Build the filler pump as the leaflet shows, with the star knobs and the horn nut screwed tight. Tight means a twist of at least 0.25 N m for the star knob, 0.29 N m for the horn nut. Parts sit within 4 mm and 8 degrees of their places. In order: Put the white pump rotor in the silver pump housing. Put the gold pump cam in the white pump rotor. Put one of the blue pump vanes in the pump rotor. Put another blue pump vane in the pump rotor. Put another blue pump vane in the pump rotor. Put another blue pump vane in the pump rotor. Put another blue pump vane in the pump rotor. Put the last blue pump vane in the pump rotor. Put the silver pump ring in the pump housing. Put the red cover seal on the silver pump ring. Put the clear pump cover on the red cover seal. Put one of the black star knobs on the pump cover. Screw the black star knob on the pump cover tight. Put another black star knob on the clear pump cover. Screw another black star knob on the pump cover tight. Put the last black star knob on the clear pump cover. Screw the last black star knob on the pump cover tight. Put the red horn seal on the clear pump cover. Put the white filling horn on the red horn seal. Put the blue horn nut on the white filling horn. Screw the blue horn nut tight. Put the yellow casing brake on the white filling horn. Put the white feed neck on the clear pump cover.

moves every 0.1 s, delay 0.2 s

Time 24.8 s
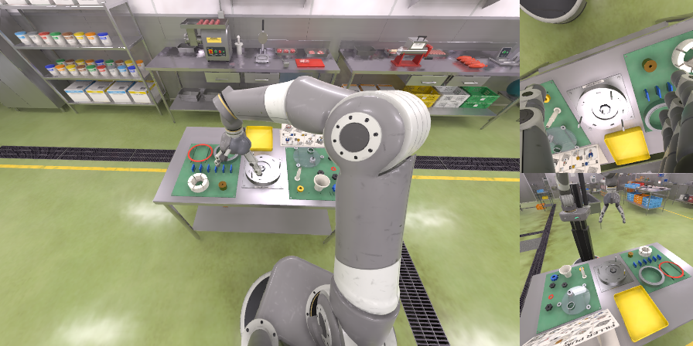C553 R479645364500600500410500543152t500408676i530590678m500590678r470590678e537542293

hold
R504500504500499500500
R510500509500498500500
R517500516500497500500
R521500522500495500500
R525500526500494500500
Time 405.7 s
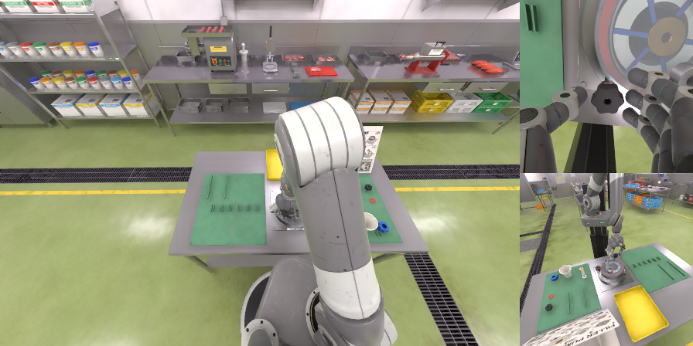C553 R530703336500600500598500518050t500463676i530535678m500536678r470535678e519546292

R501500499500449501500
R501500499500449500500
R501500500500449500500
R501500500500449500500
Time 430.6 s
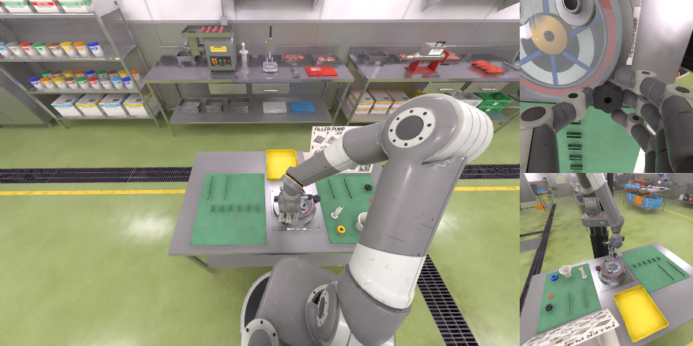C553 R531703337500600500487500401031t500474675i530519676m500528678r470518676e565548299

R501500498500547500500
R501500498500547500500
R500500499500546500500
R500500499500546500500
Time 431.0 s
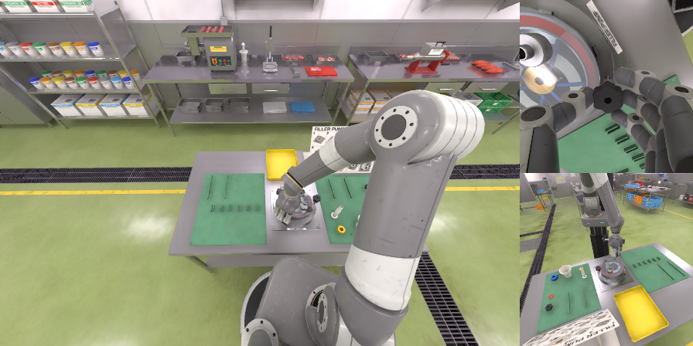C553 R532703337500600500426500433031t500474675i530518676m500528678r470518676e557546297

R500500499500547500500
R500500499500547500500
R500500499500546500500
R499500499500546500500
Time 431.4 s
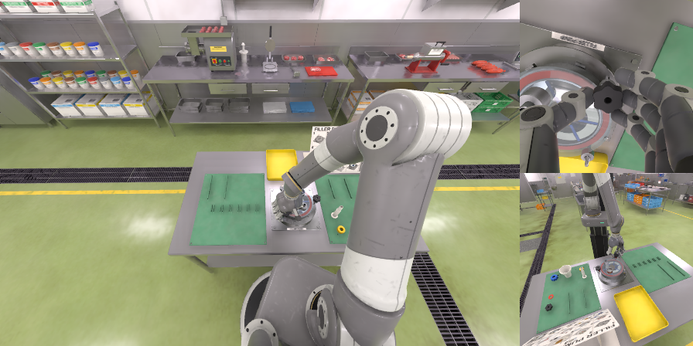C553 R532703336500600500400500498031t500474675i530518676m500529678r470518676e551545297

R499500499500546500500
R499500499500546500500
R499500499500546500500
R499500500500546499500
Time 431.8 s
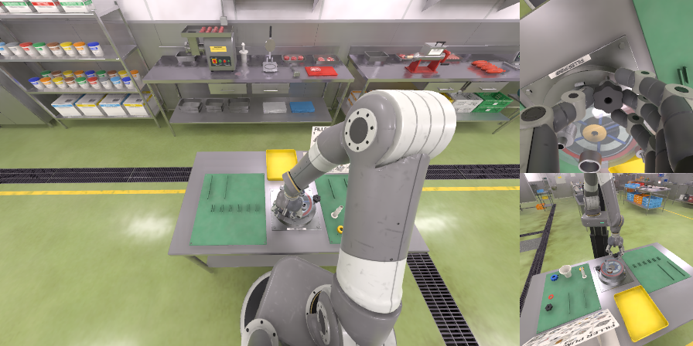C553 R532703335500600500423500563031t500474675i530518676m500529678r470518676e544544296

R498500500500546499500
R498500500500546500500
R499500500500546500500
R499500501500546500500
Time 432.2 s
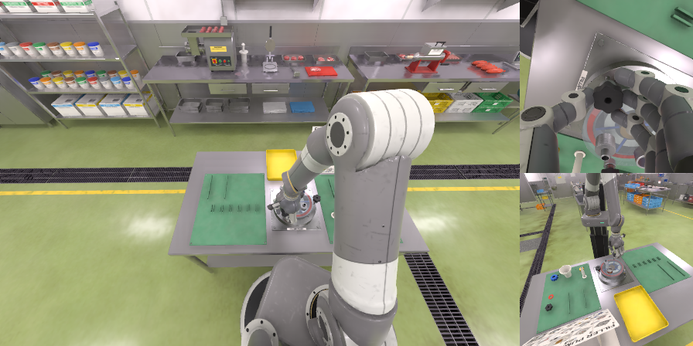C553 R531703334500600500483500598031t500474675i530518676m500529678r470518676e537543294

R499500501500546500500
R499500501500546500500e480502497
R500500501500546500500
R500500501500546500500
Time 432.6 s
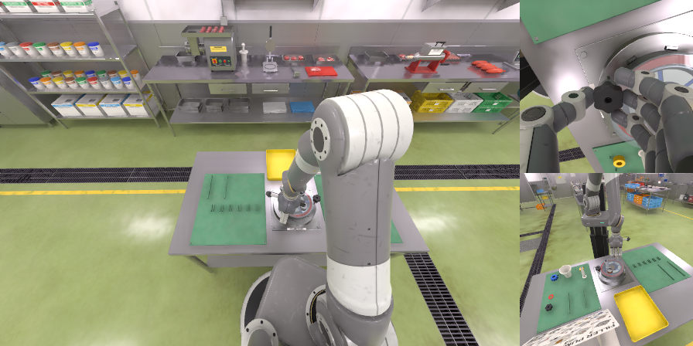C553 R530703335500600500551501586031t500474675i530518676m500529678r470518676e529544293

R500501501500546500500
R500501501500546499500
R500501501500546499500
R501501501500546500500
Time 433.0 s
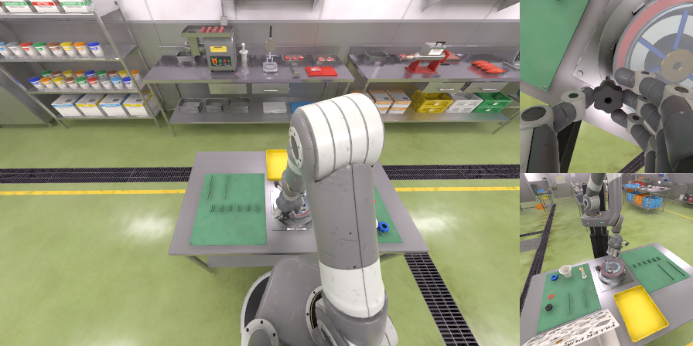C553 R529703335500600500594500533031t500474675i530518676m500529678r470518676e521545292

R501500501500546500500
R501500501500547500500
R501501500500547500500
R502501500500546500500
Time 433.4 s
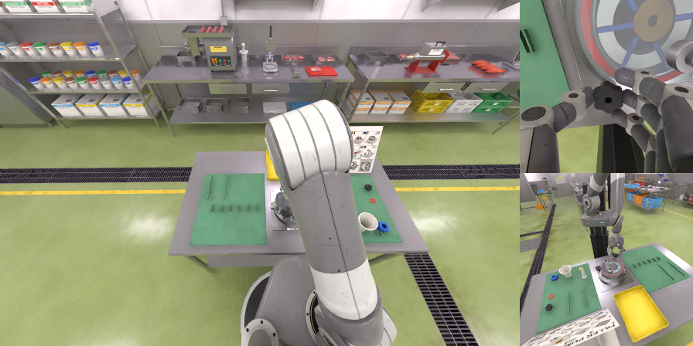C553 R530703336500600500593500463031t500474675i530518676m500529678r470518676e513547291

R502501500500546500500
R502501500500546499500
R502501500500545499500
R502501499500537500500
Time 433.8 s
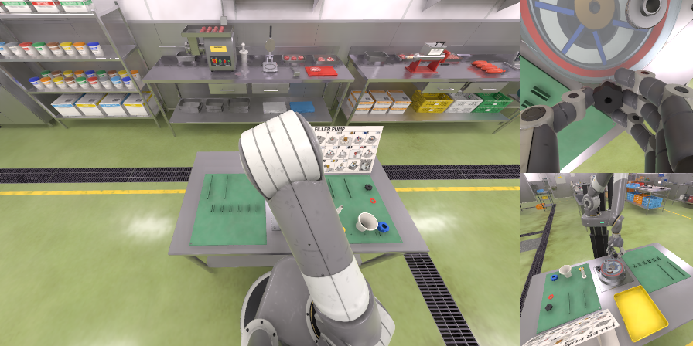C553 R530703337500600500547500412031t500474675i530518676m500529678r470518676e504551289

R501500499500526500500
R501501499500514500500
R501501499500505500500
hold
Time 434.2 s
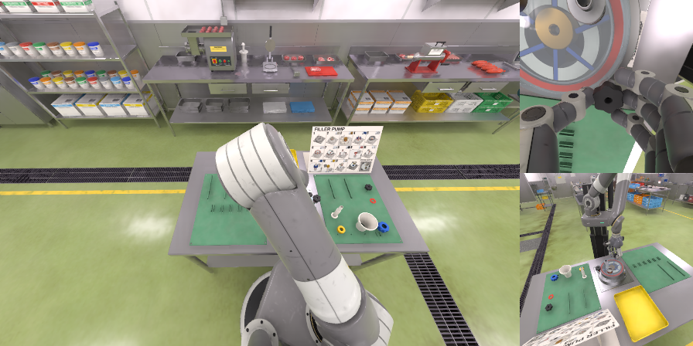C553 R531703337500600500508500400031t500474675i530518676m500529678r470518676e498554288

hold
hold
hold
hold
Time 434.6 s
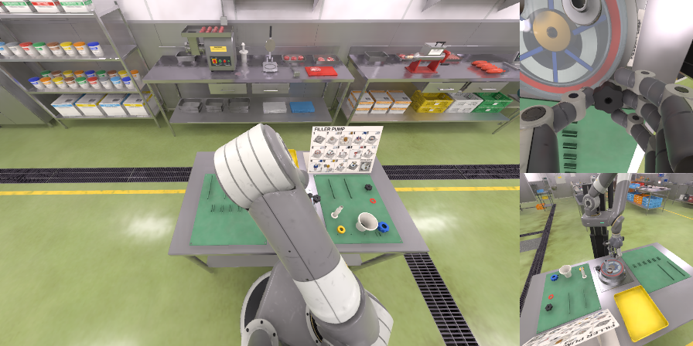C553 R531703337500600500507500400031t500474675i530518676m500529678r470518676e498554288

hold
hold
hold
hold
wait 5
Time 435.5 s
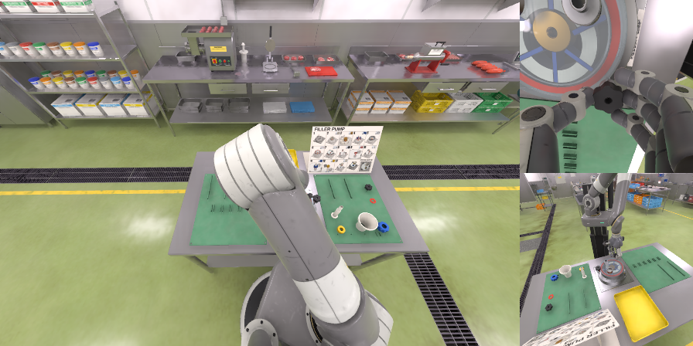C553 R531703337500600500507500400031t500474675i530518676m500529678r470518676e498554288

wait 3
Rt500508498m500488497
Rt500503499m500495499
Rt500499500m500501500
Rt500498500i500502500m500502500r500502500
Rt500497500i500504500m500503500r500504500
Rt500496500i500505500m500504500r500505500
Rt500490500i500513501m500508500r500513501
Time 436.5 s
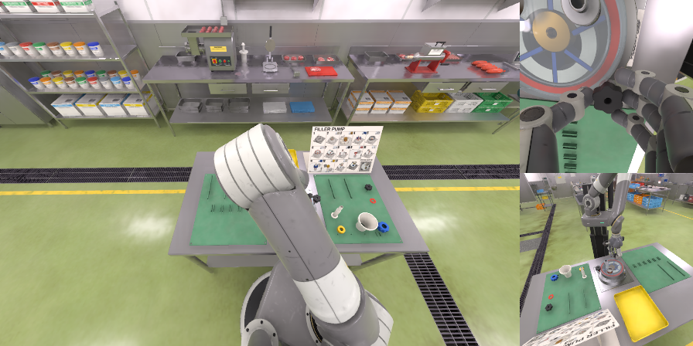C553 R531703337500600500507500400036t500471675i530520676m500531679r470520676e498554288

Ri500513502m500504500r500513502
Rt500494500
Ri500505501m500499499r500505501
hold
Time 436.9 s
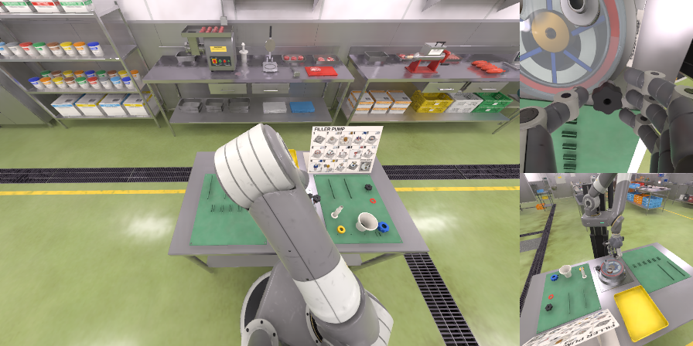C553 R531703337500600500507500400050t500463675i530533678m500537679r470533678e498554288

Rr500502500
Ri500501500
hold
hold
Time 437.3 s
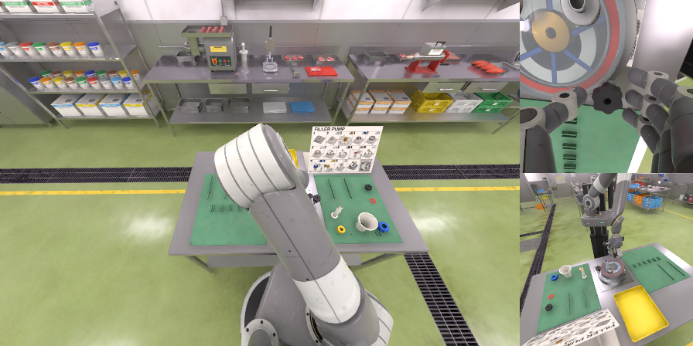C553 R531703337500600500507500400050t500462675i530535678m500536678r470535678e498554288

hold
hold
hold
hold
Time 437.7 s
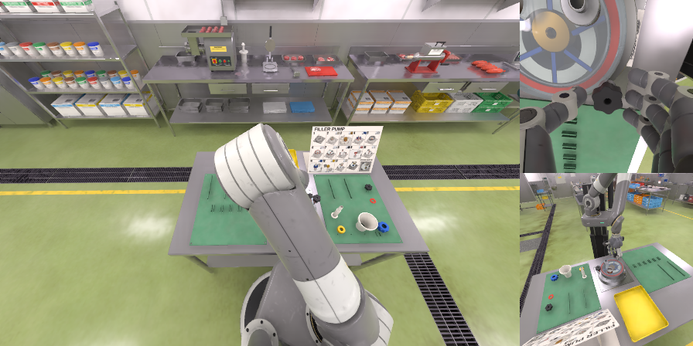C553 R531703337500600500507500400050t500462675i530535678m500536678r470536678e498554288

hold
R500500500500489500500
R499500500500477500500
R500499500500465500500
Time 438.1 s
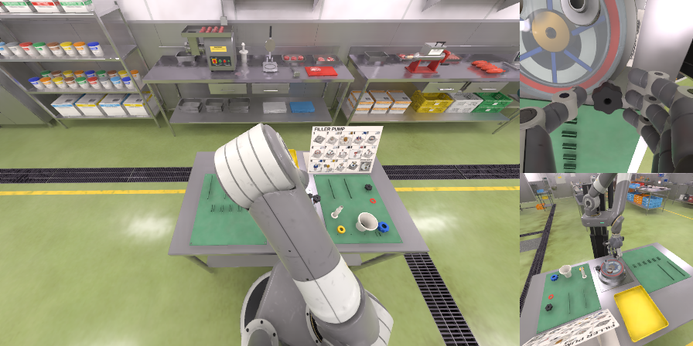C553 R531703337500600500514500401050t500462675i530535678m500536678r470536678e499554288

R499500499500455500500
R499500499500451500500
R499500499500451500500
R499500499499451500500
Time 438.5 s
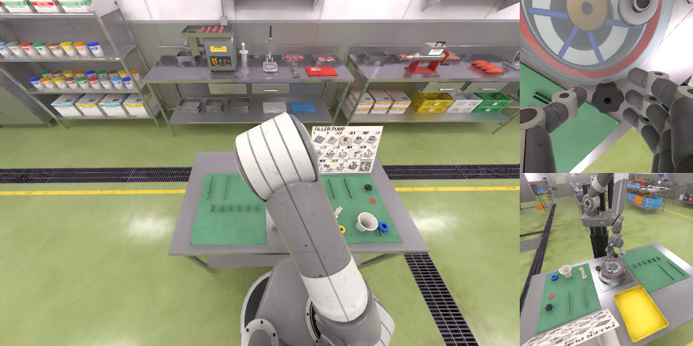C553 R530703337500600500570500429050t500462675i530535678m500536678r470536678e507550290

R499499499499451500500
R500499499500451501500
R500500498500451501500
R501500498500451500500
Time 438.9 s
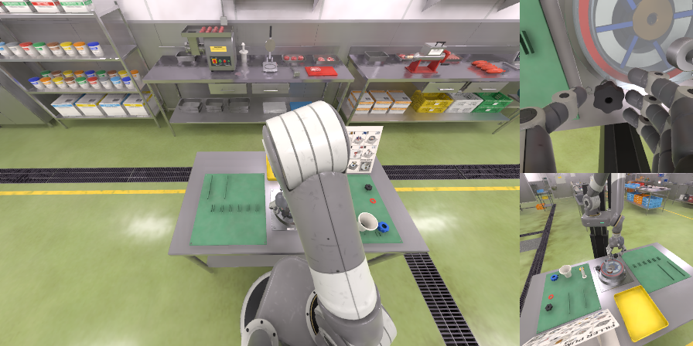C553 R529703336500600500600500497050t500462675i530535678m500536678r470536678e517546291

R500500499500451500500
R500500499500451500500
R502500499499451500500
R502500499499450500500
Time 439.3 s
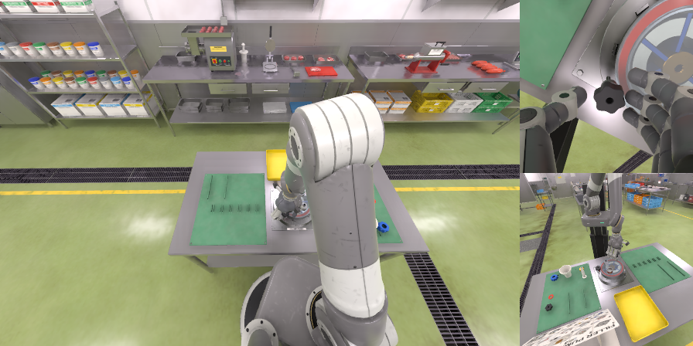C553 R530703335500600500580500560050t500462675i530535678m500536678r470536678e524545292

R501499500500451501500
R501499500500451501500
R501500499500451500500
R501500499500451500500
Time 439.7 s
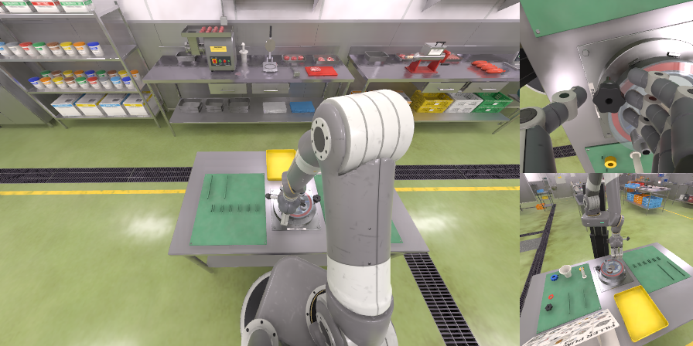C553 R531703334500600500507500600050t500462675i530535678m500536678r470536678e534544294

R501500500499451500500
R502500500499451500500
R502500500500451500500
R501500501500451500500
